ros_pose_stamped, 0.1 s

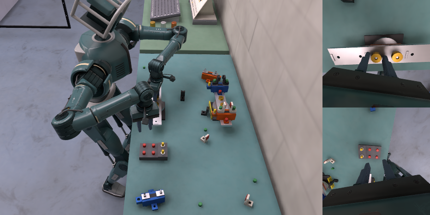R 338 -341 224, -1 0 -100, -85 -53 1, 36. L 297 5 87, 0 0 -100, -2 -100 0, 36. Base. Camera 581 -1073 1110, -16 69 -70, 97 24 2
right_pose: {position: {x: 0.3384, y: -0.3407, z: 0.2235}, orientation: {x: 0.875, y: -0.485, z: -0.006, w: 0.002}}
right_gripper: {position: 0.0358}
left_pose: {position: {x: 0.2968, y: 0.0051, z: 0.0870}, orientation: {x: -1.000, y: 0.011, z: 0.002, w: 0.002}}
left_gripper: {position: 0.0363}
base: {forward: 0.0000, left: 0.0000, turn_left: 0.000}

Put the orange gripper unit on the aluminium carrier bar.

left_pose: {position: {x: 0.2972, y: 0.0058, z: 0.0990}, orientation: {x: -1.000, y: 0.007, z: 0.002, w: 0.002}}
left_gripper: {position: 0.0563}
base: {forward: 0.0000, left: -0.0001, turn_left: 0.000}
